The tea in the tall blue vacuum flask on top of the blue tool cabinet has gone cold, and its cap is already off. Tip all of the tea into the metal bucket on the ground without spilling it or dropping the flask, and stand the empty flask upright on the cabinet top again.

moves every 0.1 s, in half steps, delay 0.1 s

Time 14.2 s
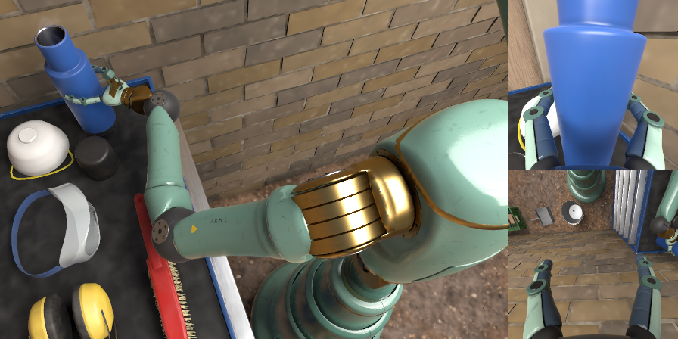C562 R530589384500600500406500467083t500450596i500549597e585575372 L425660383407500536536500593065t500536597i500461598e478660305

L513498496
hold
L506498497t500466493i500550484
Lt500488500i500519500
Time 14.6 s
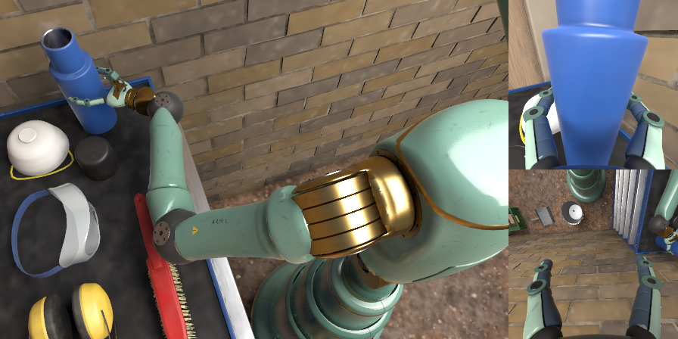C562 R530589384500600500406500467083t500450596i500549597e585575372 L426661382407500536536500593065t500537597i500461598e479660305

Lt500501500i500499500
Lt500503500i500497500
Lt500503500i500497501
hold
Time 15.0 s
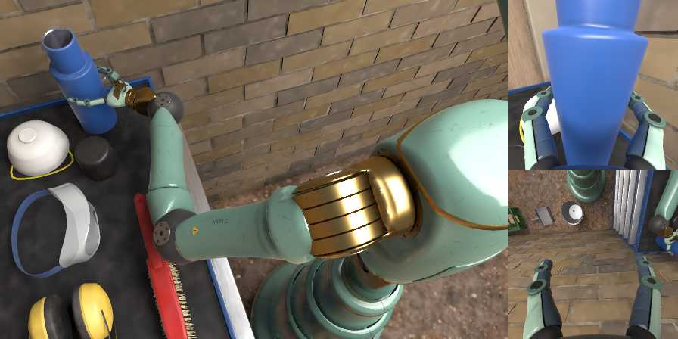C562 R530589384500600500406500467083t500450596i500549597e585575372 L427661382407500536536500593072t500540597i500457597e479660305

Lt500505500i500494499
Lt500513497i500490496
Li500493497
Li500495498
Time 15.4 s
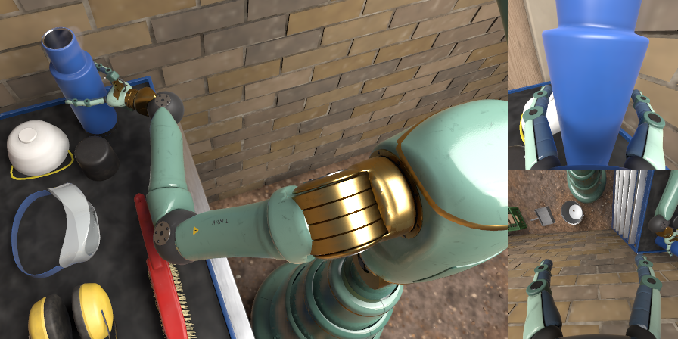C562 R530589384500600500406500467083t500450596i500549597e585575372 L426661382407500536536500593083t500551595i500449595e479660305

hold
hold
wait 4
Lt500505498i500495497
Lt500516488i500483488
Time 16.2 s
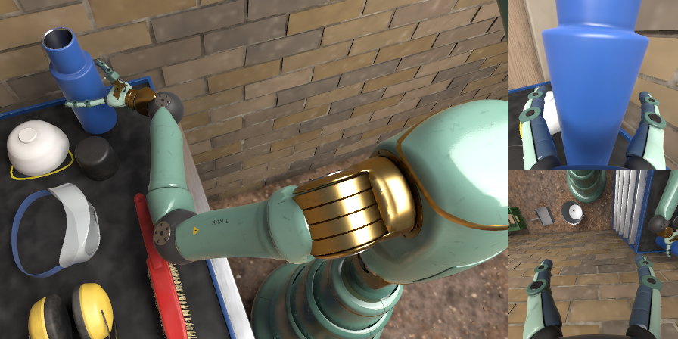C562 R530589384500600500406500467083t500450596i500549597e585575372 L427661382407500536536500593083t500555593i500447594e479660305

Lt500518485i500480485
hold
Lt500506494
hold
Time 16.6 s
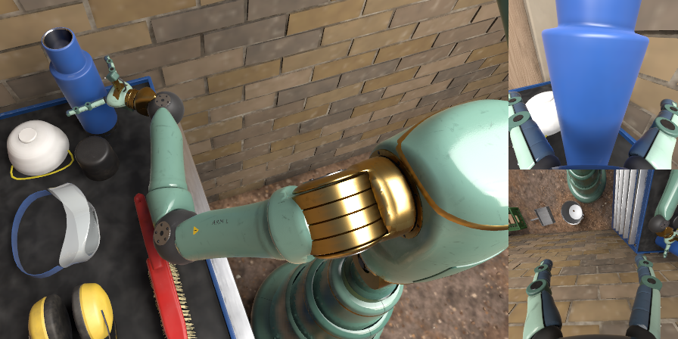C562 R530589384500600500406500467083t500450596i500549597e585575372 L427661382407500536536500593083t500570582i500427580e479660305

hold
hold
L496502501
L489508504
L487510506
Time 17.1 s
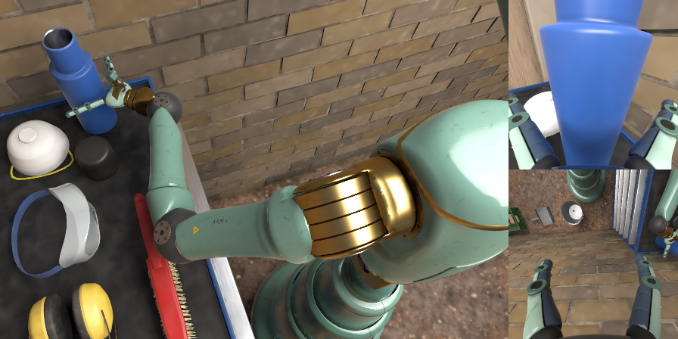C562 R530589384500600500406500467083t500450596i500549597e585575372 L425662383407500536536500593083t500572581i500427580e479661306

L487508504
L488506502
L494504501
L498502500
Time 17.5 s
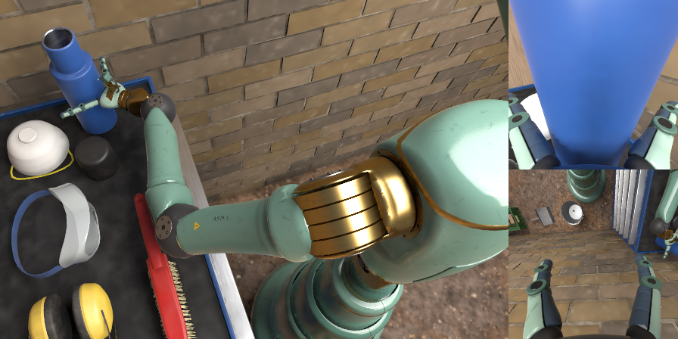C562 R530589384500600500406500467083t500450596i500549597e585575372 L422664384407500536536500593083t500573579i500427580e479661308

hold
hold
Lt500497503i500505505
Lt500496504
hold
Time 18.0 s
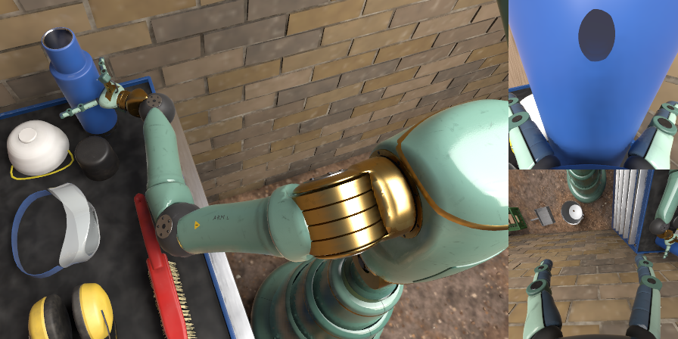C562 R530589384500600500406500467083t500450596i500549597e585575372 L422664384407500536536500593083t500571582i500429582e479661308

Li500504503
Li500504503
Li500503502
Lt500499501
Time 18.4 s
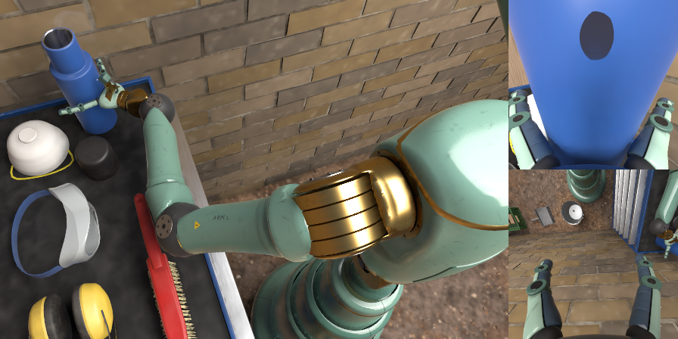C562 R530589384500600500406500467083t500450596i500549597e585575372 L422664384407500536536500593083t500568584i500434586e479661308

Lt500498501
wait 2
Lt500501499i500501501
Lt500497502i500507505
Lt500495504i500504503
Li500503502
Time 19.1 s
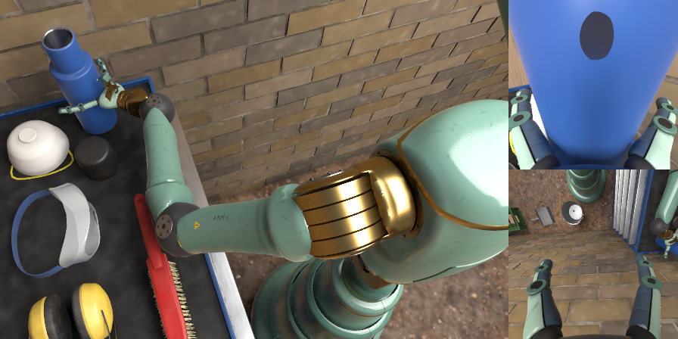C562 R530589384500600500406500467083t500450596i500549597e585575372 L422664384407500536536500593083t500565586i500438589e479661308

Lt500496504i500504503
Lt500496503
Lt500499500i500502501
Lt500492504i500512505
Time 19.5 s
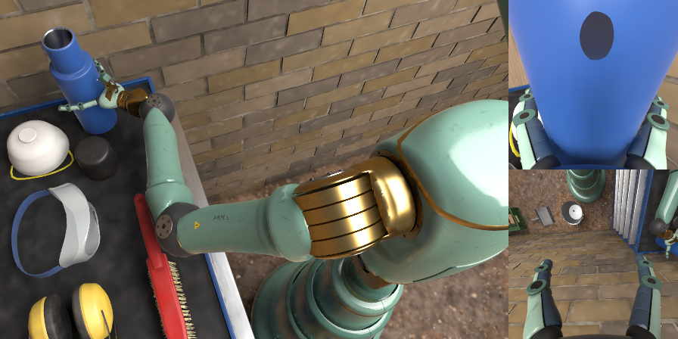C562 R530589384500600500406500467083t500450596i500549597e585575372 L422664384407500536536500593083t500560590i500442592e479661308

Lt500494504i500507504
Lt500491506
Lt500497502i500503502
Lt500501499i500501500
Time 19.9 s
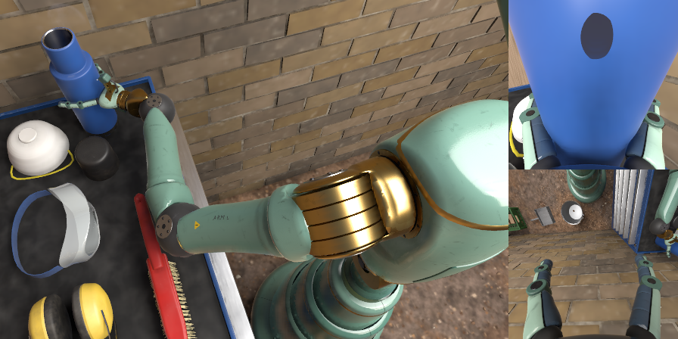C562 R530589384500600500406500467083t500450596i500549597e585575372 L422664384407500536536500593083t500552595i500448595e479661308

Lt500497501i500513504
Lt500495502i500512504
Lt500490504i500514504
Lt500491504i500512502
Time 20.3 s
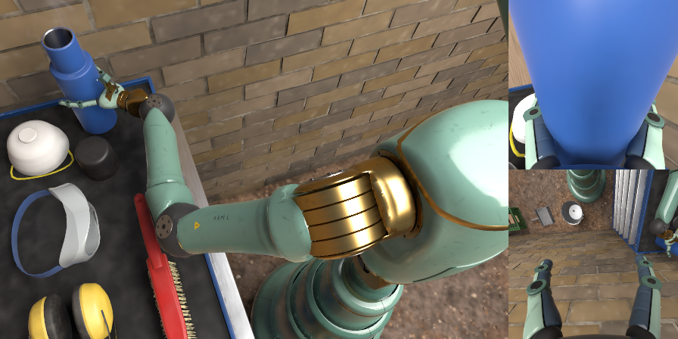C562 R530589384500600500406500467083t500450596i500549597e585575372 L422664384407500536536500593082t500549596i500456598e479661308

hold
Lt500495502
Lt500494502i500510502
Lt500493502i500512502
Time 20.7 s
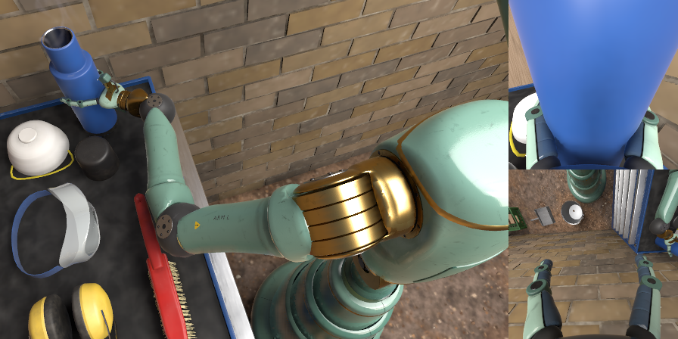C562 R530589384500600500406500467083t500450596i500549597e585575372 L422664384407500536536500593076t500546598i500459598e479661308

Lt500492502i500515502
Lt500491502i500517502
Lt500490502i500519501
Lt500490502i500520501
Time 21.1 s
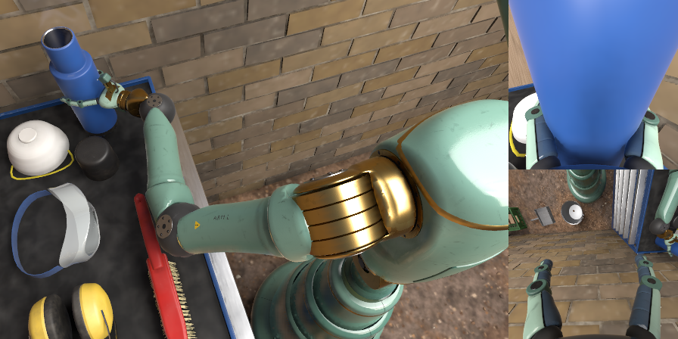C562 R530589384500600500406500467083t500450596i500549597e585575372 L422664384407500536536500593071t500543598i500461598e479661308

L504494497t500489502i500521501
L504488497t500488503i500523501
L504480497t500487502i500525500
L506470497t500485502i500527499
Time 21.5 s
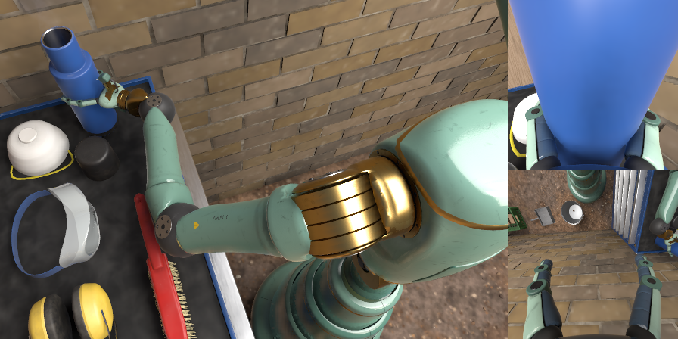C562 R529589384500600500406500467083t500450596i500549597e585575372 L422663384407500536536500593069t500542598i500463598e479660307

L506464497t500484502i500528499
L504464497t500483502i500530498
L504464497t500483502i500532497
L504468497t500481502i500534497
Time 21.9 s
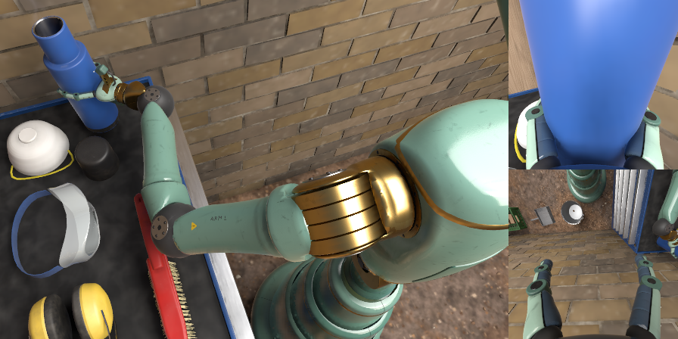C562 R530589384500600500406500467083t500450596i500549597e585575372 L422657384407500536536500593066t500540598i500464598e477659307

L502476498t500480502i500536496
L502484498t500479502i500537495
Lt500477502i500539494
Lt500476501i500541493
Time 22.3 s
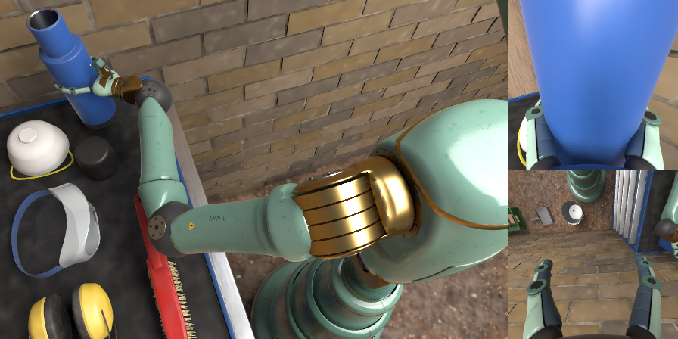C562 R530589384500600500406500467083t500450596i500549597e585575372 L422654384407500536536500593065t500540598i500464598e477658307

Lt500475501i500542492
Lt500474500i500544490
Lt500473500i500546489
Lt500472500i500547488
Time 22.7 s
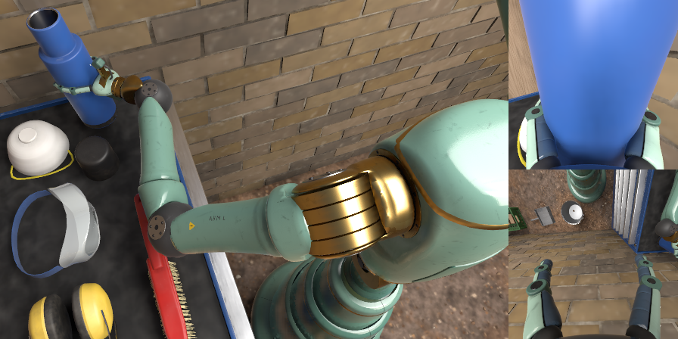C562 R530589384500600500406500467083t500450596i500549597e585575372 L422654384407500536536500593063t500539598i500465598e477658307

Lt500471499i500548487
Lt500470499i500549486
Lt500469498i500551484
Lt500468498i500552483
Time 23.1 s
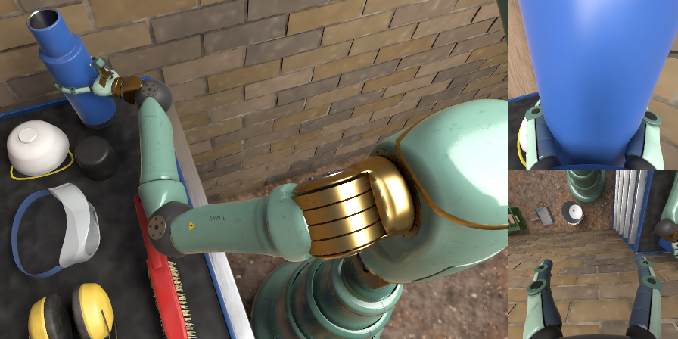C562 R530589384500600500406500467083t500450596i500549597e585575372 L422654384407500536536500593063t500538598i500465598e477658307

Lt500467497i500553481
Lt500465497i500554480
Lt500464496i500555479
Lt500463495i500556477
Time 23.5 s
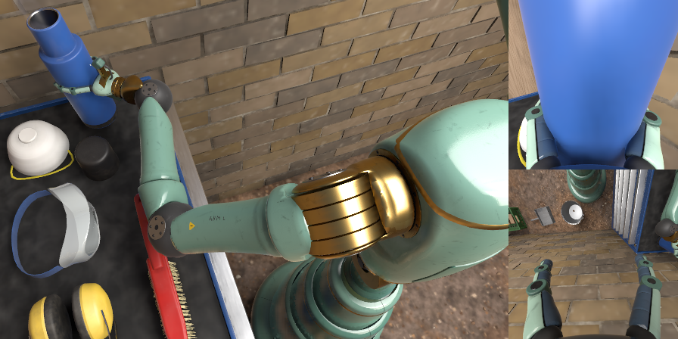C562 R530589384500600500406500467083t500450596i500549597e585575372 L422654384407500536536500593062t500538598i500465597e477658307

hold
hold
hold
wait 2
L506494499
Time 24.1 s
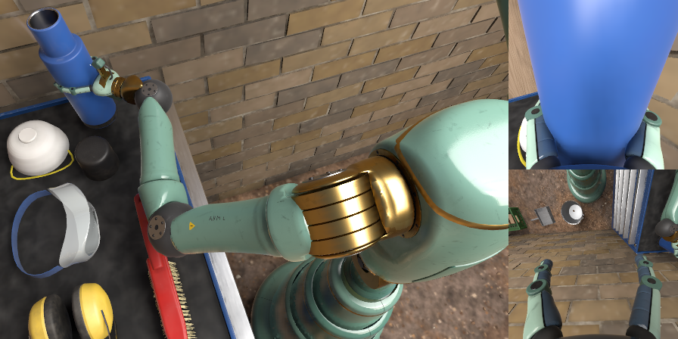C562 R530589384500600500406500467083t500450596i500549597e585575372 L422654384407500536536500593061t500537598i500465597e477658307

L510494500
L514494502e497496505
L521494503500502500500
L525492504
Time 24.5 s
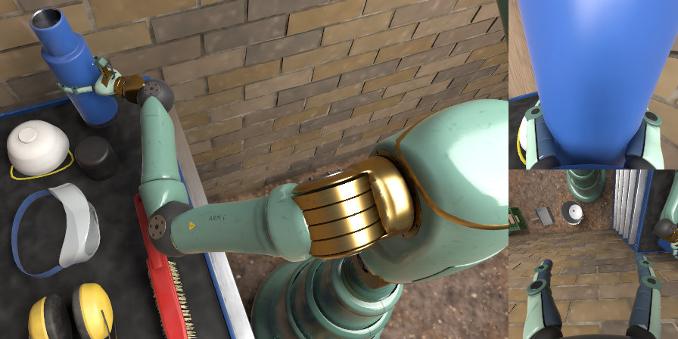C562 R530589384500600500406500467083t500450596i500549597e585576372 L424654384407500536536500593061t500537598i500465597e477658307

L529492505500504500500
L536492506500504500500
L540494507500504500500
L546494510500506500500
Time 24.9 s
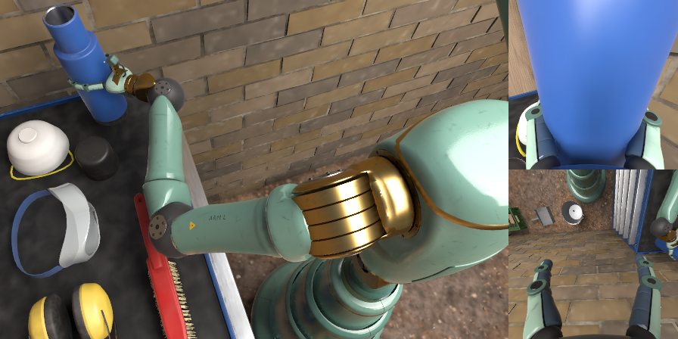C562 R530589384500600500406500467083t500450596i500549597e585576372 L430654386408499538538500592061t500537598i500465597e478659307

L551494512500508500500
L557492513500508502500t500465496i500557477
L561494514500508502500
L565496515500510500500
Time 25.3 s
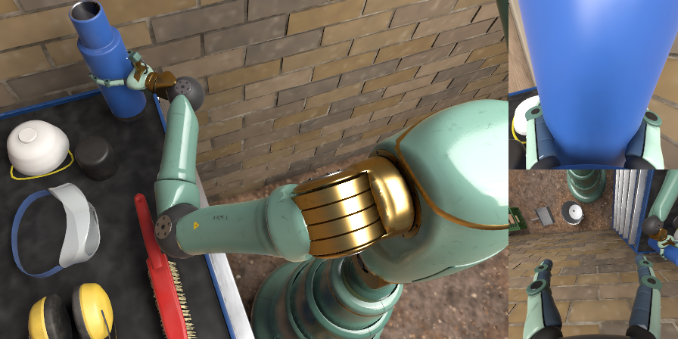C562 R530589384500600500406500467083t500450596i500549597e585576372 L441653389410498543543500590061t500537598i500465597e480662308

L567496513500512500500
L569496513502512502500e512510508
L573496514502514502500
L578498517502516502500
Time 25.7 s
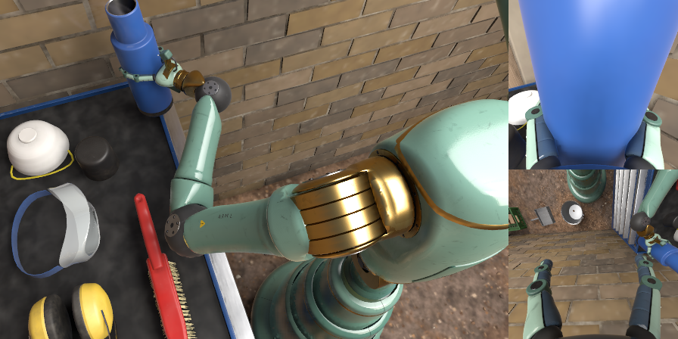C562 R530589384500600500406500467083t500450596i500549597e585575372 L455653393414497551551500586061t500538598i500465597e483665309

L580500519500518502500
L582500518500520502500
L582500518502522502500
L580502517502524502500e516510511
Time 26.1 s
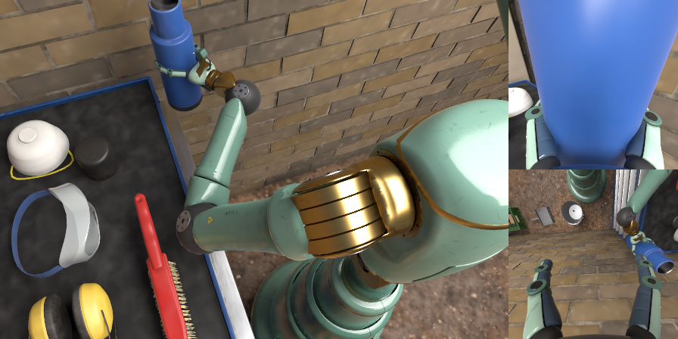C562 R530589384500600500406500467083t500450596i500549597e585576372 L472654397422495562563500578061t500538598i500465597e488669311

L578506515500524502500
L576510515500526502500
L576516515500528500500
L573524514502528500500
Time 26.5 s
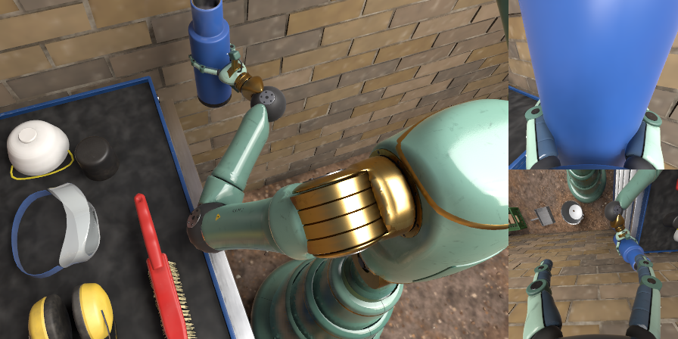C562 R530589384500600500406500467083t500450596i500549597e585575372 L489657401435494576576500565061t500538598i500465597e492671312

L571532514502530500500e510508500
L571538514500532500500
L571542514500532500500
L570544516500532500500
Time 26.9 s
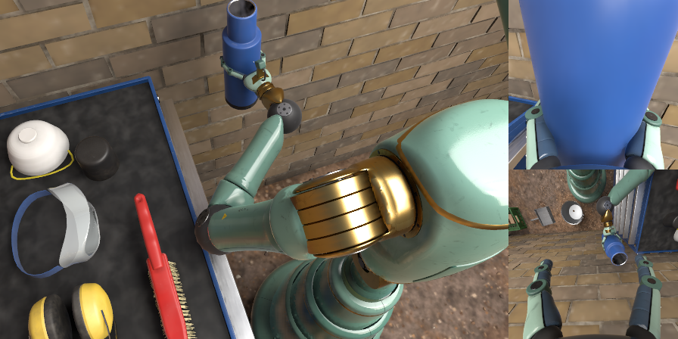C562 R530589384500600500406500467083t500450596i500549597e585576372 L504665405454493588589499546061t500537598i500465597e495674312

L566544517500532500500
L564542516500532500500
L563538514500532500500
L563536514500530500500e511502516
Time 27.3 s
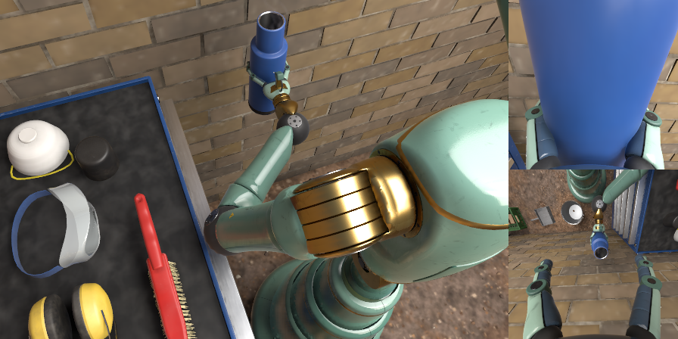C562 R530589384500600500406500467083t500450596i500549597e585576372 L519675409476492597597499524061t500538598i500465597e498676313

L561534514500528500500
L559534514500528500500
L557532515498528500500
L555532513498526500500
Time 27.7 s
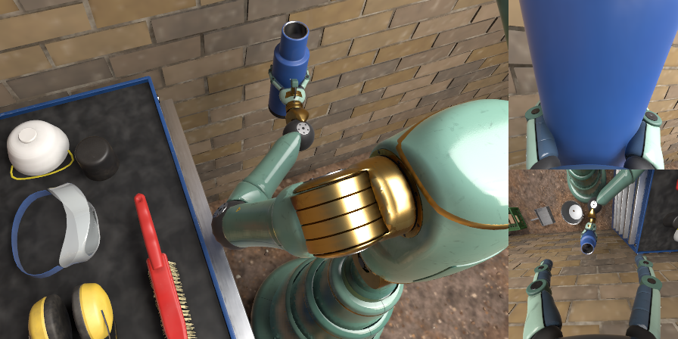C562 R530589384500600500406500467083t500450596i500549597e585576372 L532684412497492600600499502061t500538598i500465597e502676317

L553534511500526500500
L549530512500524500500
L547528512500522500500
L542526511500522502500
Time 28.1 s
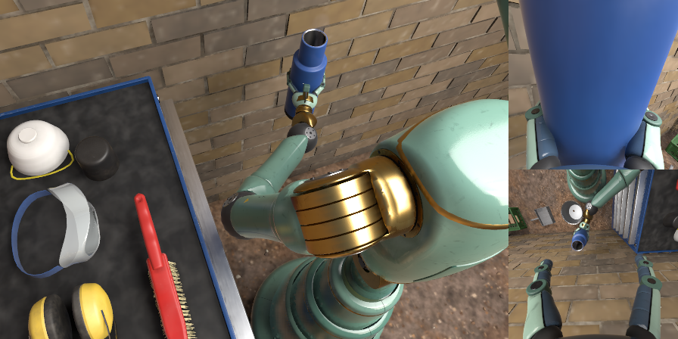C562 R530589384500600500406500467083t500450596i500549597e585576372 L543691415516492598599499484061t500538598i500465597e505676322

L538524510498520500500
L534522508498518500500
L532520507500518500500
L529516505500516500500
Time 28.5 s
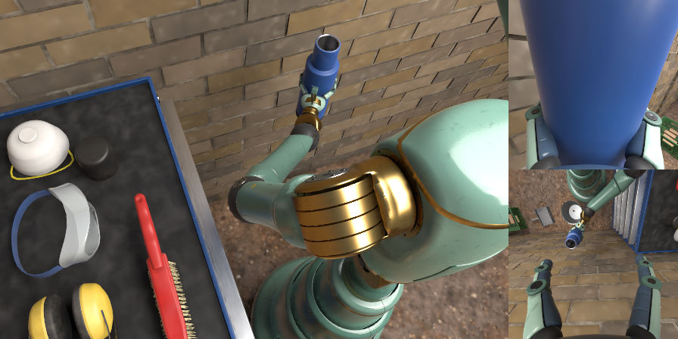C562 R530589384500600500406500467083t500450596i500549597e585575372 L551698418530492595595500470061t500538598i500465597e508674329

L527514505500512500500
L525512504500510500500
L521510505498510500500
L515506504498508500500
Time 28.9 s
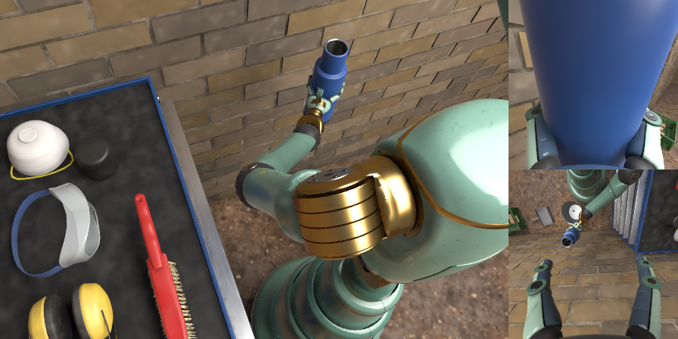C562 R530589384500600500406500467083t500450596i500549597e585575372 L557702419539491592592499461061t500538598i500465597e512672334

L511504502500506502500
L510502500500504502500
L506498501500502500500
L504498499
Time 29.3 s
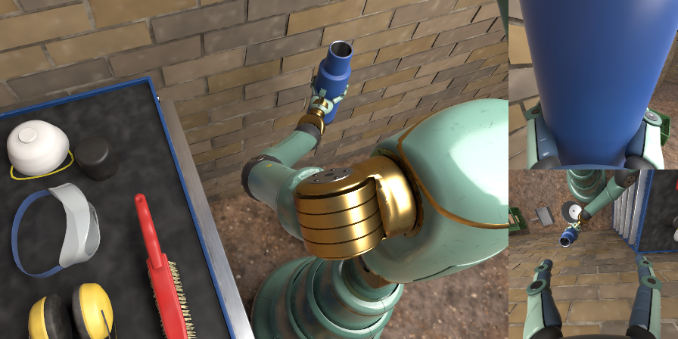C562 R530589384500600500406500467083t500450596i500549597e585575372 L559703420543492590590500457061t500538598i500465597e514671336

hold
hold
hold
hold
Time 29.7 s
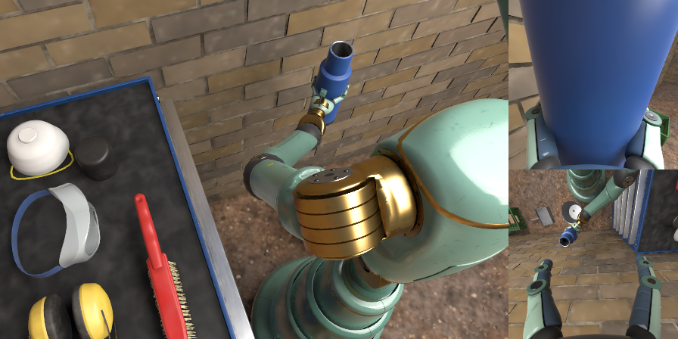C562 R530589384500600500406500467083t500450596i500549597e585575372 L559703420543492590590499457061t500538598i500465597e514671336

hold
L500496498498502502500
hold
L500494498500500500500
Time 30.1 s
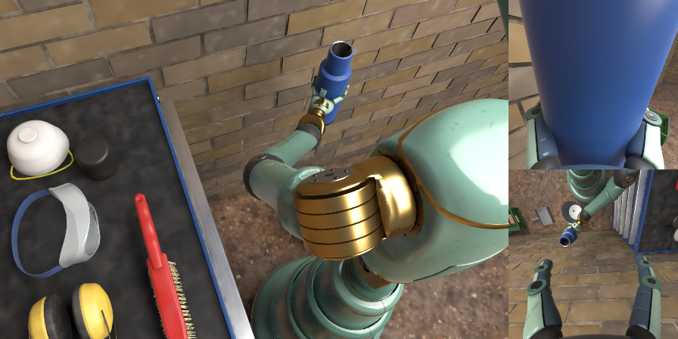C562 R530589384500600500406500467083t500450596i500549597e585575372 L559704420544492590590500456061t500538598i500465597e513671337

hold
hold
L502496498
R501502496 L502500498
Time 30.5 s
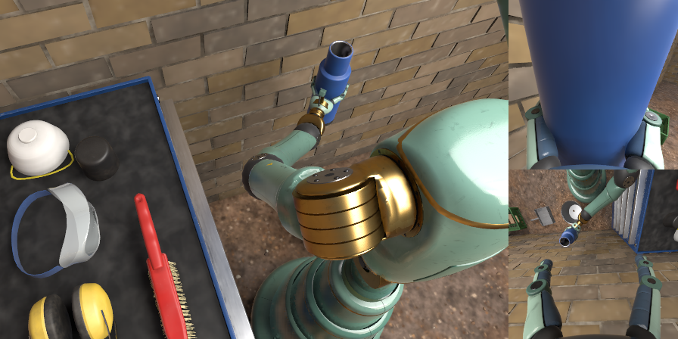C562 R530589384500600500406500467083t500450596i500549597e585575372 L559703420543492590590500456061t500538598i500465597e513671336

R502508498e496512503 L500504498e500508502
R504516497e496520503 L500510498e500520498
R504522497e496528501 L500518498e500530498
R501528496e496532501 L502524498e502534498
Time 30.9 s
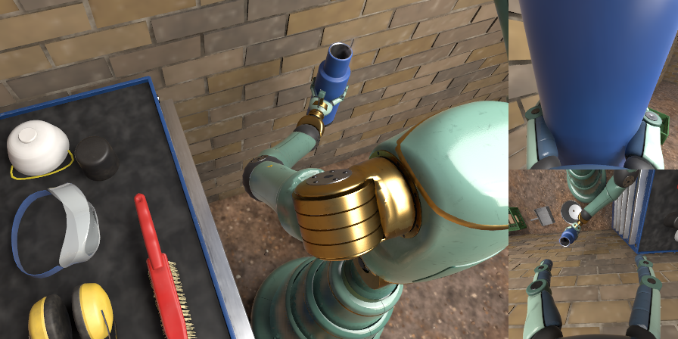C562 R530592384500600500406500467083t500450596i500549597e585579372 L559706420543492590590500456061t500538598i500465597e514675336

R501534496e496538503 L502530498e502540498
R502540498e499542504 L502536498e502544500
R504544497e499546506 L502542498e504546501
R504550497e502550510 L502546500e509546503
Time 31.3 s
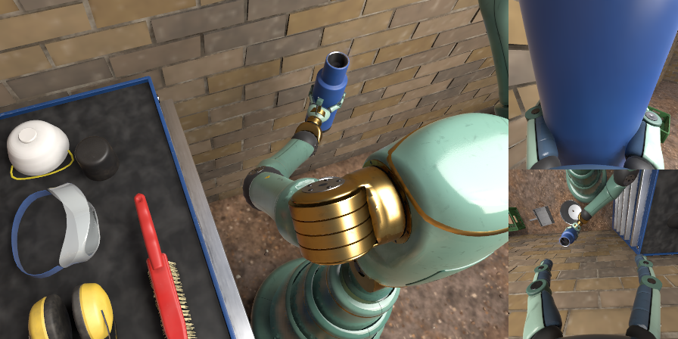C562 R530600384500600500406500467083t500450596i500549597e585587373 L559714420543492590590500456061t500538598i500465597e514685335

R502550498e502550510 L502546500e507546503
R502546498e499548508 L500544498e502544502
R501542496e497544507 L500538498e500544500
R501540496e497544505 L502536498e498544500
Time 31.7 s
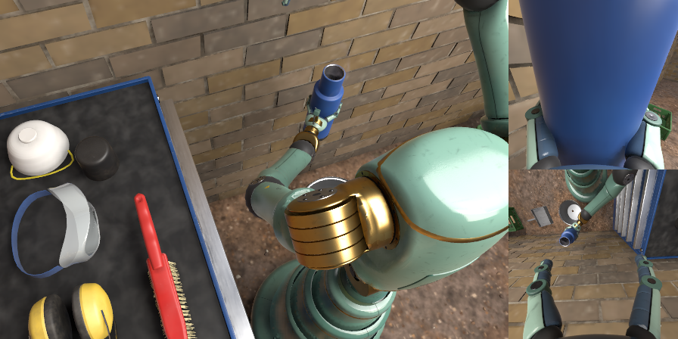C562 R530611384500600500406500467083t500450596i500549597e586597375 L559725420543492590590500456061t500538598i500465597e515695335

R501540496e497544505 L502536498e498544500
R502540498e497544507 L500538498e498544500
R502538498e497544505 L500536498e498542500
R504540497e499544506 L502538498498500500500e498542502
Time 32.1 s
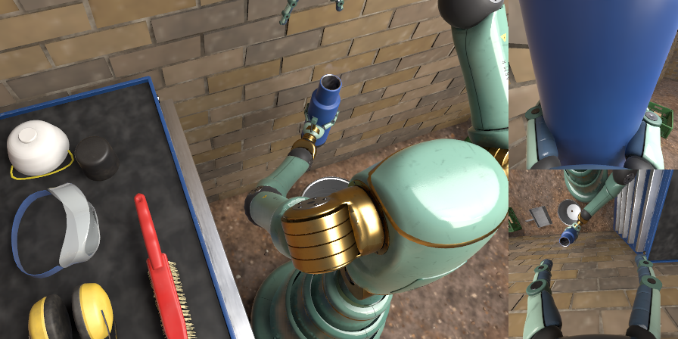C562 R530620384500600500406500467083t500450596i500549597e586606376 L559734420543492590590500456061t500538598i500465597e515705334

R504540497e499544506 L502536498e498542502
R502538498e497542505 L502534500e498542500
R501538496e497542505 L500532500e498544500
R501542496e497544507 L502538498e498544502
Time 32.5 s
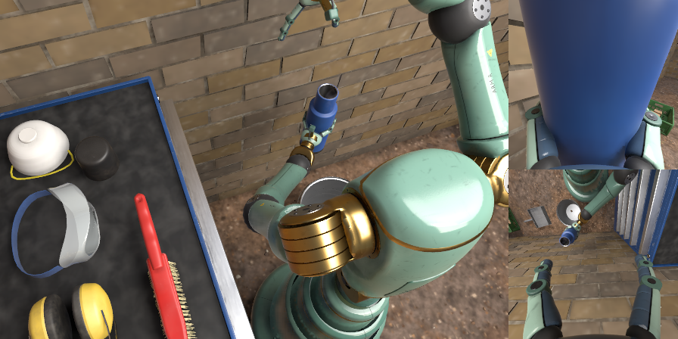C562 R530629384500600500406500467083t500450596i500549597e586615377 L559743420543492590590499457061t500538598i500465597e514715334

R502542498e497544507 L502538498e498544502
R502538498e497544507 L502536498e498544502
R502538498e497544507 L500534498e498542502
R502538498e497542507 L500536498e498542502
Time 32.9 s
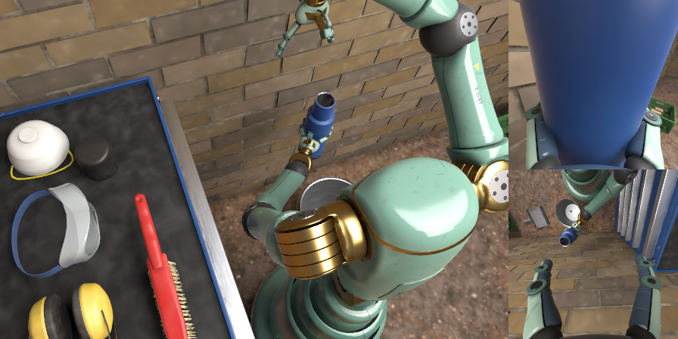C562 R530638384500600500406500467083t500450596i500549597e586624378 L559752420543492590590499456061t500538598i500465597e514724333

R502538498e497542507 L502536498e498542502
R502538498e497544507 L502536498e498544502
R502538498e497544507 L500534498e498544500
R502538498e497542509 L500534498e498544500
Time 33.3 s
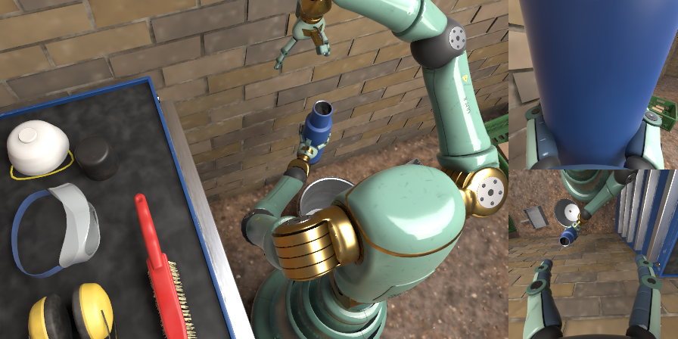C562 R530647384500600500406500467083t500450596i500549597e586633380 L559761420543492590590499456061t500538598i500465597e513734333

R502538498e497542509 L502534498e498542502
R502538498e497542509 L502534500e499542504
R502540498e499542508 L500538500e499542504
R501540496e497542509 L500536498e498544502
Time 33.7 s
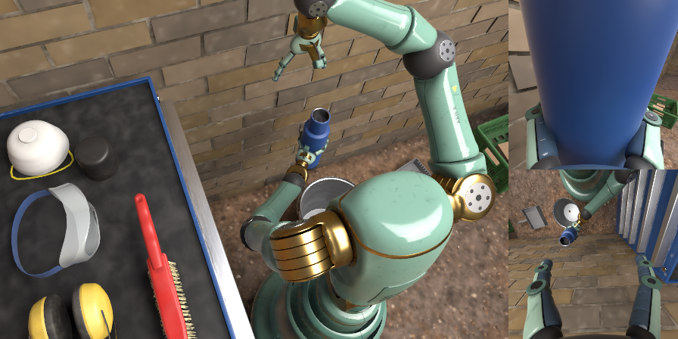C562 R530655385500600500406500467083t500450596i500549597e586641381 L559769420543493590590499456061t500537598i500465597e513743333

R501540496e498544511 L502536498e498544502
R502538498e497542509 L502534498e498544502
R502538498e497542509 L500534500e498544502
R502538498e497544509 L500536500e498544502
